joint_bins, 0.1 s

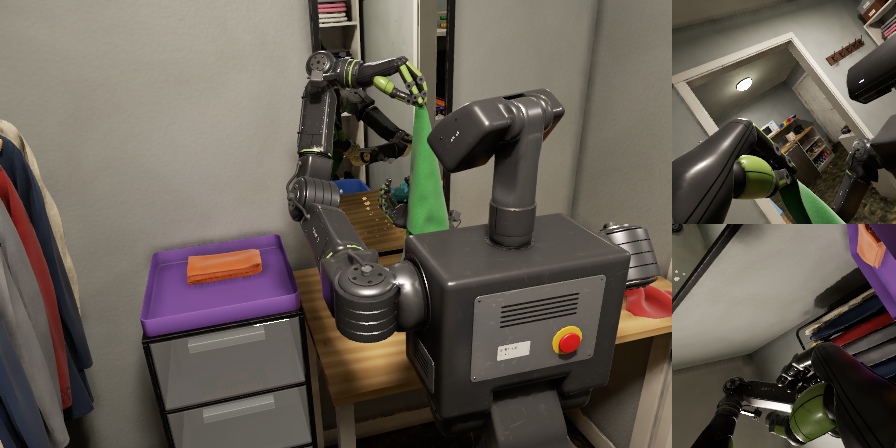R joints 53 30 -68 97 -135 -36 1, 492 17 1181, -9 30 95, 55 81 -20, 33, tips 15 23 124, 21 70 126, 4 71 125, -13 71 122, -28 73 109. L joints 97 5 -22 56 134 -101 -34, 379 11 1388, -43 -57 -70, 42 56 -72, 0, tips 12 -46 124, 21 -50 126, 1 -50 126, -12 -47 122, -28 -49 110. Torso joints 404. Base. Camera -603 381 1580, 90 -17 -40, -21 -98 -6

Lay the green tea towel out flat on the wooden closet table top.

132 127 122 120 117 114 130 87 128 128 128 128 128 128 128 128 128 128 128 128 128 128 128 128 128 128 128 128 128 128 0 128 128 128 128 128 128 128 128 128 128 128 128 128 128 128 128 128 128 128
